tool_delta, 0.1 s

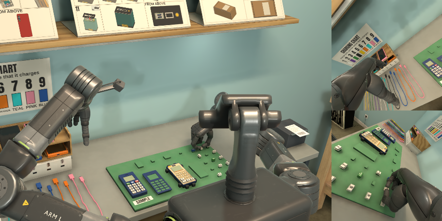R 201 848 1299, 0 100 0, -90 0 -43, 0, tips 17 36 106, 19 56 108, 6 44 70, -9 40 62, -21 39 57. L -215 561 916, 0 100 0, 49 0 -87, 96, tips 15 12 123, 21 -106 124, 4 -106 125, -13 -107 122, -28 -104 102. Base. Camera 864, 3 46 89, 100 -6 0

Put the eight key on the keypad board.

R500499497500500500501t501502499i500498499m500500498r499501499l501501498 L500500500 B500500500
